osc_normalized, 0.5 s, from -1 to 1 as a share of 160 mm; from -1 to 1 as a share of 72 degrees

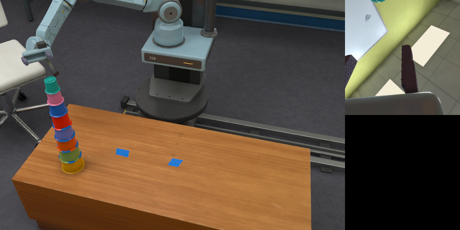R 656 -296 857, 68 68 28, -70 71 -1, 72. Base. Camera 1643 444 1582, -73 -19 -66, -26 97 0

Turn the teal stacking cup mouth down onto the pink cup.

done
